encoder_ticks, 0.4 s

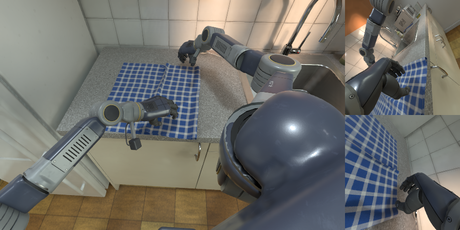R joints 66 81 -90 41 101 -39 -53, 605 -617 61, 15 -32 -93, 97 24 8, 35, tips 16 22 124, 21 71 125, 4 72 125, -12 71 121, -28 74 109. L joints -13 63 -72 64 91 -42 -55, 396 -297 69, 11 -40 -91, 31 88 -35, 40, tips 15 -19 124, 21 -74 125, 4 -74 125, -12 -75 122, -27 -77 109. Torso joints 626. Camera 89 -52 573, 47 -42 -77, -67 -75 0
2794,2965,1019,2517,3199,1602,1444,35,16,22,124,21,71,125,4,72,125,-12,71,121,-28,74,109,1905,2765,1232,2777,3086,1570,1425,40,15,-19,124,21,-74,125,4,-74,125,-12,-75,122,-27,-77,109,626

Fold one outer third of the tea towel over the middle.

2818,2933,1084,2452,3261,1531,1226,31,15,23,124,21,70,126,4,71,126,-12,72,121,-27,74,109,1749,2851,1142,2722,2958,1592,1571,40,15,-19,124,21,-74,125,4,-75,125,-12,-75,121,-27,-77,109,627
